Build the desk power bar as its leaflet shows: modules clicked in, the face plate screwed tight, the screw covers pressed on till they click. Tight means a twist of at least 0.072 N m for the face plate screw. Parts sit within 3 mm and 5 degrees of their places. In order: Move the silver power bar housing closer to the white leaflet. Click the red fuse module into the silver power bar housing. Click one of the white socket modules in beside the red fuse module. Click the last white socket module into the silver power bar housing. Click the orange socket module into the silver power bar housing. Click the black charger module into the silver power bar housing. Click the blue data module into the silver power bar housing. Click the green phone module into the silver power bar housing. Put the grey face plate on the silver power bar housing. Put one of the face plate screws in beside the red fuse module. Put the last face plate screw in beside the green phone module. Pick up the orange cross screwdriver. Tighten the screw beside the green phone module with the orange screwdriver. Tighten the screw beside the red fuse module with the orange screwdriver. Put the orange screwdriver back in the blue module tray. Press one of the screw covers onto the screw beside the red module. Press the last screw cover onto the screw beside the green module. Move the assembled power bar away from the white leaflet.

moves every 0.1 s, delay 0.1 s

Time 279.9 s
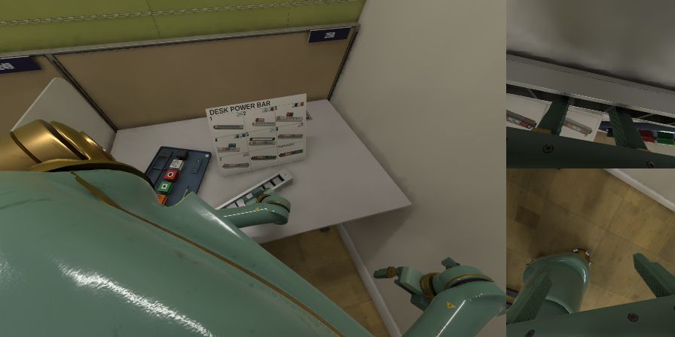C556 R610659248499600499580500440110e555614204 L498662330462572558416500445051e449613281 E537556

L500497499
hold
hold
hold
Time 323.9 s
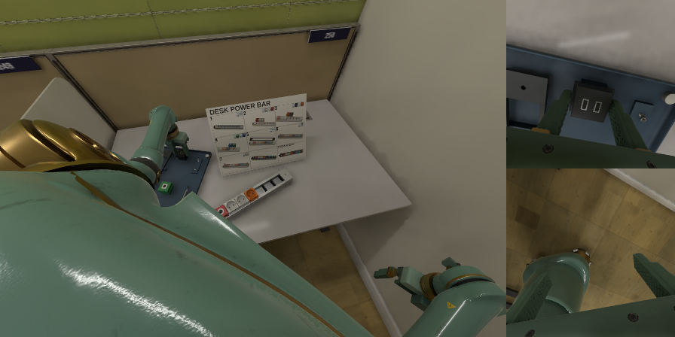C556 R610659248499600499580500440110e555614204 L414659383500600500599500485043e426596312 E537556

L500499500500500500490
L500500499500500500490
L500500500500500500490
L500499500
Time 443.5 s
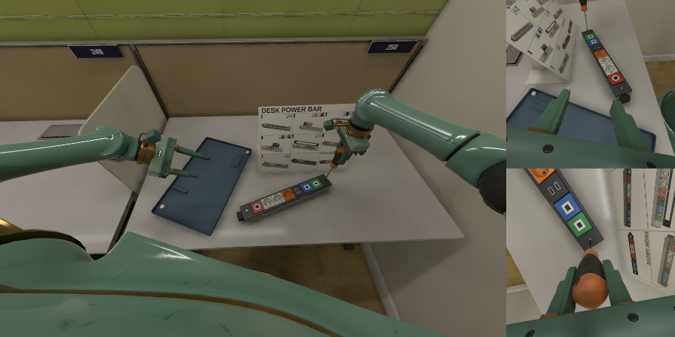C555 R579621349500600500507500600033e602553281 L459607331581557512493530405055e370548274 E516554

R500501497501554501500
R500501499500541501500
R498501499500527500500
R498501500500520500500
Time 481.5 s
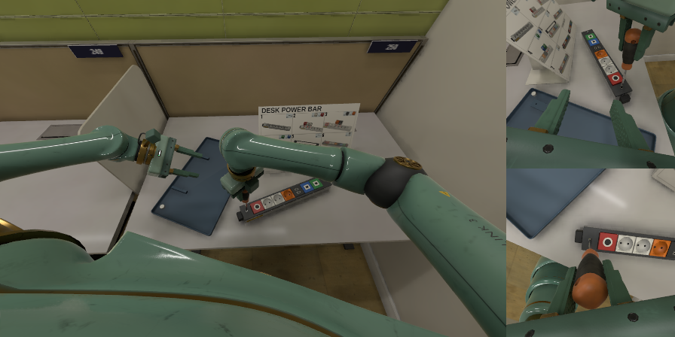C555 R494620312501600501580499560033e563565290 L459607331581557512493530405055e370547274 E516554

R499502500500557501500
R499502500500557501500
R499502501500557501500
R499502500501552501500e501495502
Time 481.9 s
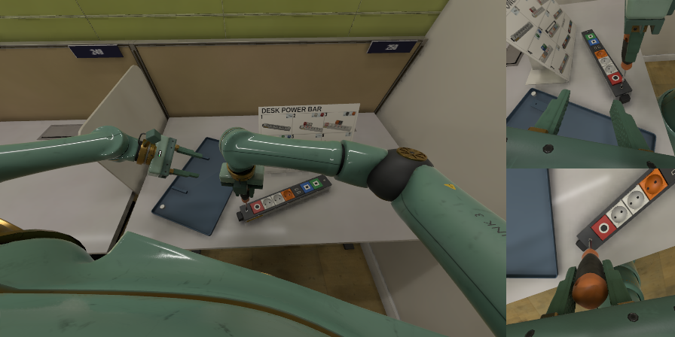C555 R494621312501600500598499479033e563561292 L459607331581557512493530405055e370548274 E516554

R500502499501532501500
hold
hold
R500502500500500500500
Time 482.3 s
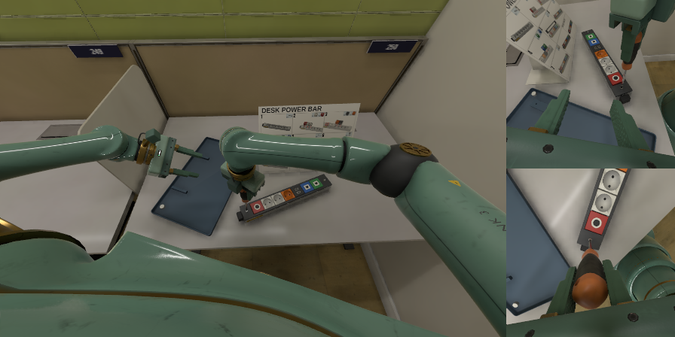C555 R494620312500600501582500443033e563558292 L459607331581557512493530405055e370547274 E516554

hold
R500501500
R500498500
R500494500500495500500
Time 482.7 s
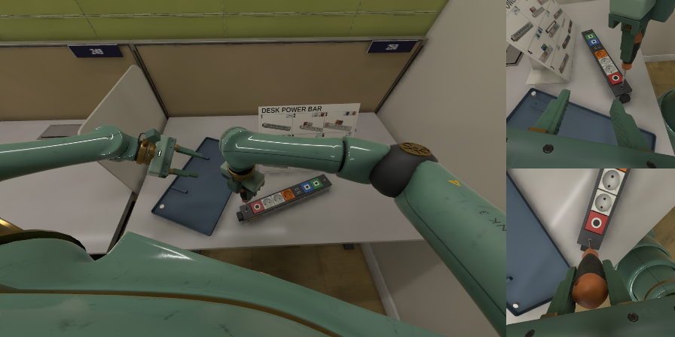C555 R494620312500600500582500443033e563558292 L459607331581557512493530405055e370547274 E516554

R500494500500476500500
R501497499500455500500
R501500498500445499500
R501500499500443499500e499513495
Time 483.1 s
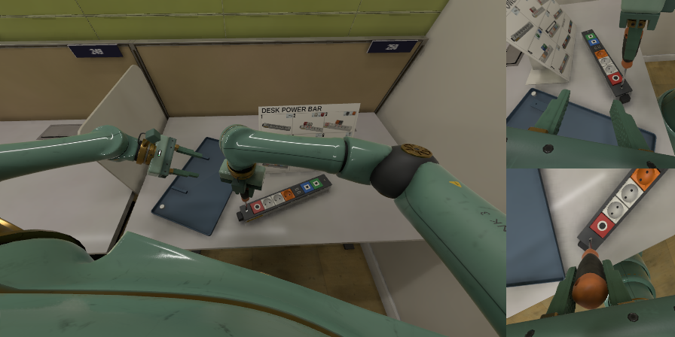C555 R494619312500600501599500485033e564559292 L459607331581557512493530405055e370547274 E516554

R500499499500443499500
R501500500499443499500
R501500500499443499500
R502500500500443500500e499512496
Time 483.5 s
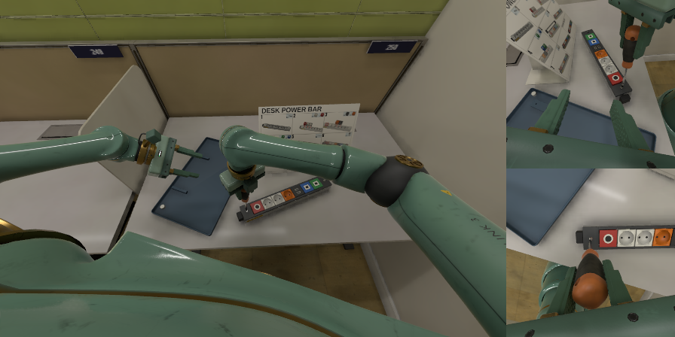C555 R494619312500600500575500566033e564564290 L459607331581557512493530405055e370548274 E516554

R502500500500443500500
R500499500500443499500
R499499500500443499500e496510495
R500500500500443499500
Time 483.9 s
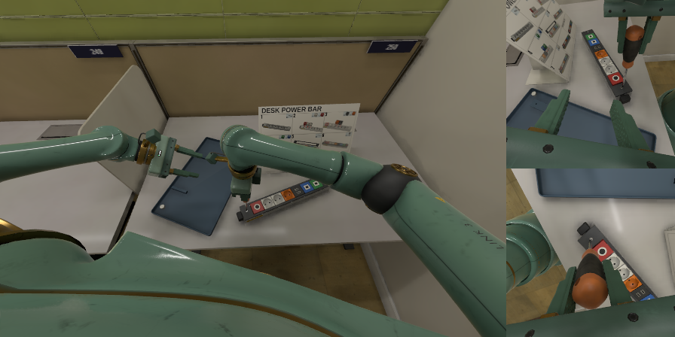C555 R495619312500600500499500600033e563568289 L459607331581557512493530405055e370548274 E516554

R500500500500443499500
R500500501500442499500
R501499501500442500500e497512495
R500499500500443500500
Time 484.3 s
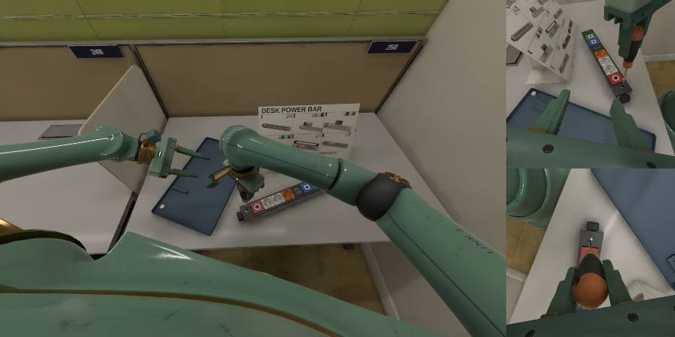C555 R495619313501600501423500564033e562572287 L459607331581557512493530405055e370548274 E516554

R499500499500443499500
R499500500500443499500
R500499500500443500500e495510494
R500499499500443500500
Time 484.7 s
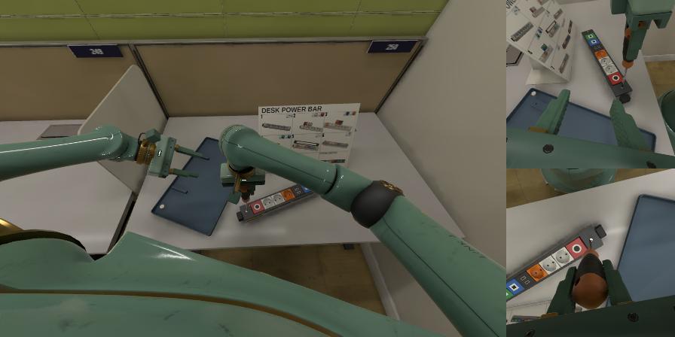C555 R495619313500600501401500483033e560576285 L459607331581557512493530405055e370547274 E516554

R499500499500443499500
R499500500500443499500e493508495
R498499501499443499500
R499500500499447499500
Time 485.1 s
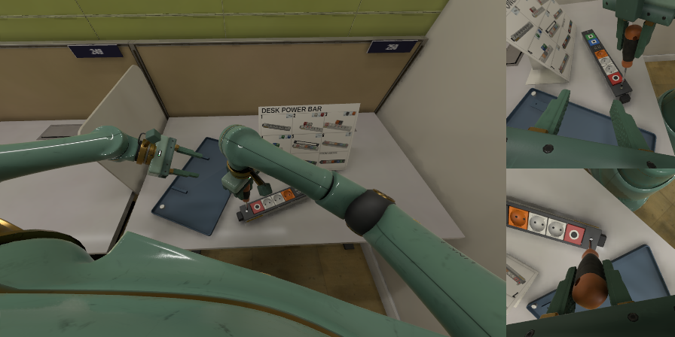C555 R494619313500600501448501414033e558580282 L459607331581557512493530405055e370548274 E516554

R500499499500466500500
hold
R501500499500498500500
R500500499
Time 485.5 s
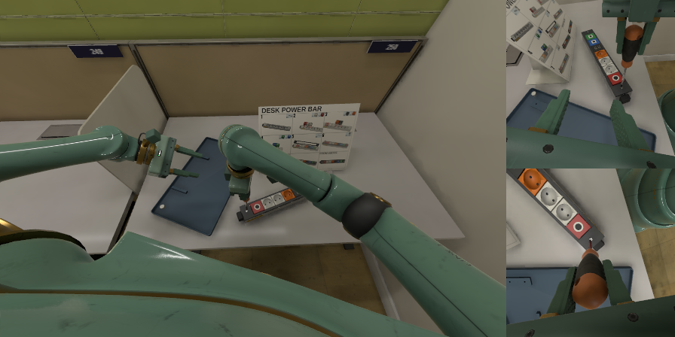C555 R494619313500600501487501401033e557581281 L459607331581557512493530405055e370548274 E516554

R500500499500504500500
R500503500500524500500e500502498
R501507500500545500500
R502505499501555501500
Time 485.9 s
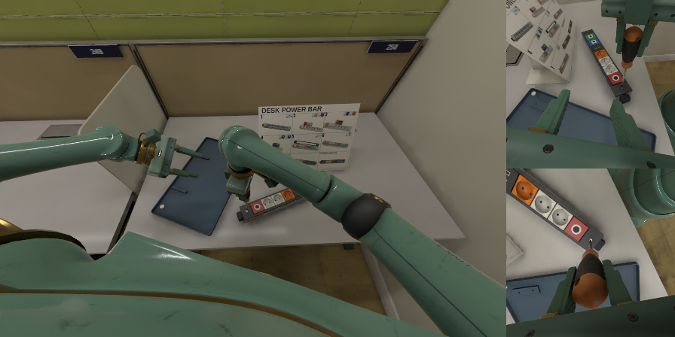C555 R494620313500600500463500407033e557582281 L459607331581557512493530405055e370548274 E516554

R503503498501557501500e506496503
R502502499500557500500
R502502500499557500500
R502502500499558500500e502494504
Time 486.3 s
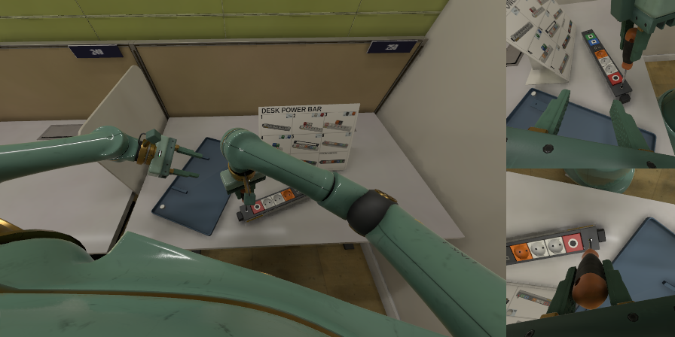C555 R494621313499600502406500467033e559580282 L459607331581557512493530405055e370548274 E516554

R502502499499555500500
R502502499499541500500
R500502499499527499500
R500502499499520499500
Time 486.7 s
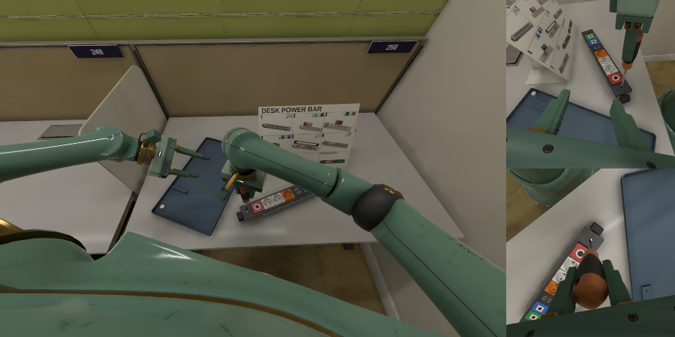C555 R495621313499600501407499536033e561577284 L459607331581557512493530405055e370548274 E516554

R500502499499519499500
R502502499499519500500
R502502499499521500500e501501500
R501502499499535500500
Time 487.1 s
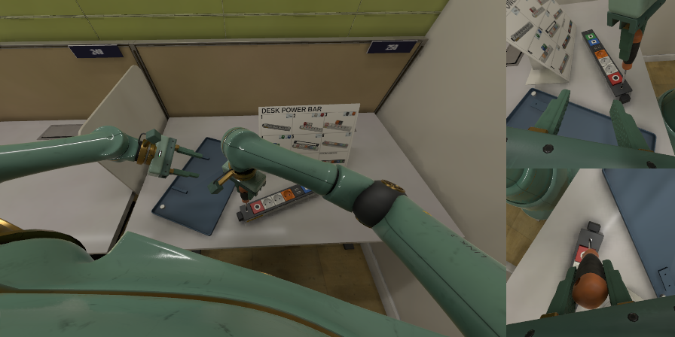C555 R495621313499600501421499561033e561576285 L459607331581557512493530405055e370548274 E516554

R501502497500549500500
R500502497500556500500e503494503
R500502498499558500500
R501502498499557501500
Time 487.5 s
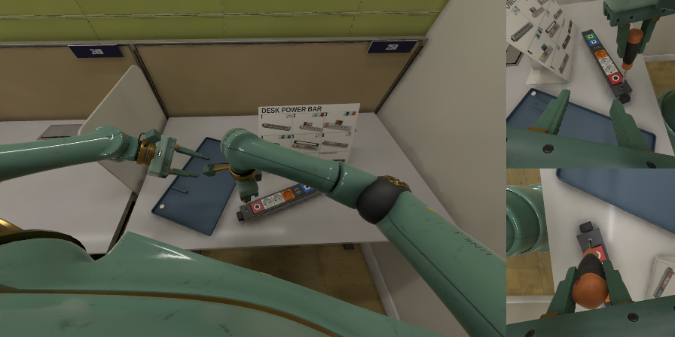C555 R495620312500600502483498598033e562574286 L459607331581557512493530405055e370548274 E516554

R500502499499557501500
R500502499499557501500e500494503
R500502499499557501500
R500502498500558501500
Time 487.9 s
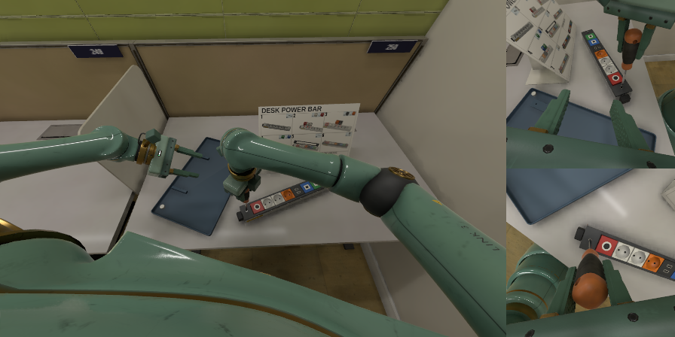C555 R495621312500600501563499578033e563570288 L459607331581557512493530405055e370548274 E516554

R500502498500558501500e501493503
R499502499500557501500
R500502501499557501500
R500502500500557501500e500493503
